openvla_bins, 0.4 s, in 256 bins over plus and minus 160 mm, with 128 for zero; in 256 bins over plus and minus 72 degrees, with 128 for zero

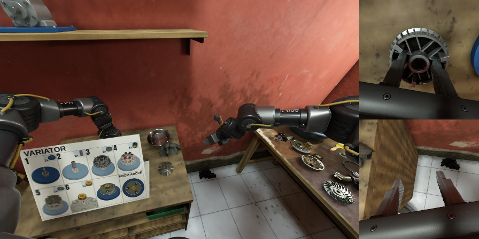R 170 120 678, -26 40 88, 86 -32 40, 55. L -399 155 742, 0 77 63, -99 -10 12, 42. Base. Camera 623, 0 -78 -63

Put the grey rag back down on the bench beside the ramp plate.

128 128 128 128 128 128 128 126 113 111 126 128 128 117 128 128 128
